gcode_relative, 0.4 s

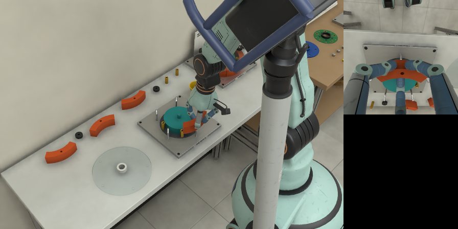R 279 -45 934, 6 2 -100, 58 81 6, 24, tips 0 -18 145, 15 9 145, -21 12 146. Base. Camera -211 755 1932, 42 -55 -72, -79 -61 1

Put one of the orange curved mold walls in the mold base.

G91 G1 X0.5 Y0.3 Z-8.4 A0.0 B0.0 C0.0 S8.4
